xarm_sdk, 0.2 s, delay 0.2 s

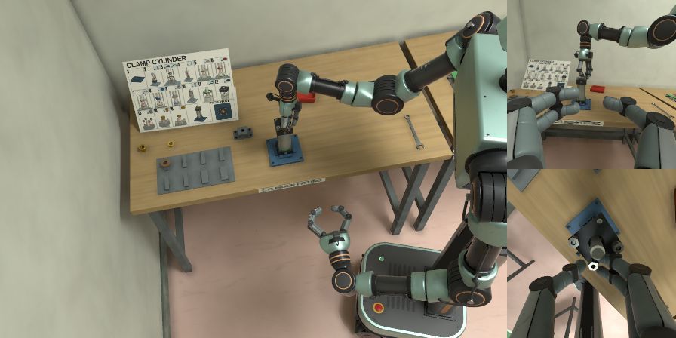R 592 -238 1042, -1 0 -100, -25 -97 0, 14, tips 0 -16 145, 12 15 147, -12 15 147. L 422 94 1080, 37 -92 11, -93 -37 0, 29, tips 0 24 129, 12 -23 131, -12 -23 131. Base. Camera 395 754 2317, 19 -52 -84, -97 -21 -9
right.set_servo_cartesian([591.6, -238.4, 1041.6, 180.0, 0.3, -14.2])
right.set_gripper_position(93)
right.move_thumb(0.0, -16.3, 145.3)
right.move_index(11.5, 14.6, 146.7)
right.move_middle(-11.5, 14.6, 146.6)
left.set_servo_cartesian([421.7, 94.4, 1080.5, 0.8, -83.9, 110.9])
left.set_gripper_position(197)
left.move_thumb(0.0, 23.5, 129.2)
left.move_index(11.5, -23.0, 130.6)
left.move_middle(-11.5, -22.7, 130.5)
base.move(0.0, 0.0, 0.0)

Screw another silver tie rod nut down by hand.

right.set_servo_cartesian([591.5, -238.2, 1041.6, 180.0, 0.3, -14.4])
right.set_gripper_position(15)
right.move_thumb(0.0, -9.7, 145.3)
right.move_index(11.5, 7.4, 146.8)
right.move_middle(-11.5, 7.9, 146.8)
left.set_gripper_position(195)
left.move_thumb(0.0, 23.6, 129.2)
left.move_index(11.5, -22.4, 130.8)
left.move_middle(-11.5, -22.6, 130.1)
base.move(-0.1, 0.0, 0.0)
